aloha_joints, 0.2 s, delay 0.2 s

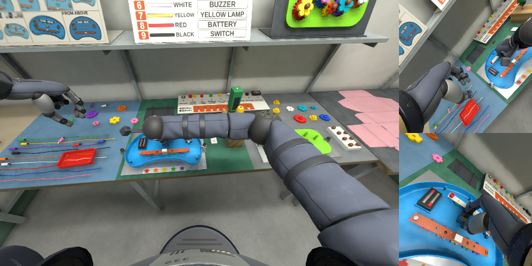R joints 78 -4 -92 86 41 -86 89, 506 154 43, -1 1 -100, 100 7 -1, 9, tips 14 35 125, 23 59 126, 6 60 125, -10 42 57, -22 41 52. L joints 119 91 -90 124 93 -79 21, 420 361 265, 0 0 -100, -97 24 0, 20, tips 15 -30 125, 24 -64 125, 6 -64 126, -10 -40 66, -22 -39 60. Torso joints 604. Base. Head 0 49. Camera 128 0 532, 66 0 -75, 0 -100 0
[2.071, 1.580, -1.574, 2.169, 1.615, -1.378, 0.373, 0.20, 0.015, -0.030, 0.125, 0.024, -0.064, 0.125, 0.006, -0.064, 0.126, -0.010, -0.040, 0.066, -0.022, -0.039, 0.060, 1.358, -0.077, -1.610, 1.502, 0.722, -1.500, 1.552, 0.10, 0.014, 0.035, 0.125, 0.023, 0.059, 0.126, 0.006, 0.060, 0.125, -0.010, 0.042, 0.057, -0.022, 0.041, 0.052, 0.604, 0.000, 0.000, 0.000, 0.000, 0.851]

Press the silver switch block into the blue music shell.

[2.069, 1.581, -1.576, 2.168, 1.613, -1.375, 0.372, 0.21, 0.015, -0.030, 0.125, 0.024, -0.065, 0.126, 0.006, -0.064, 0.126, -0.010, -0.040, 0.067, -0.021, -0.039, 0.060, 1.335, -0.078, -1.603, 1.496, 0.699, -1.504, 1.544, 0.00, 0.015, 0.043, 0.123, 0.023, 0.055, 0.125, 0.006, 0.056, 0.124, -0.010, 0.041, 0.058, -0.021, 0.041, 0.052, 0.604, 0.000, 0.000, 0.000, 0.002, 0.848]
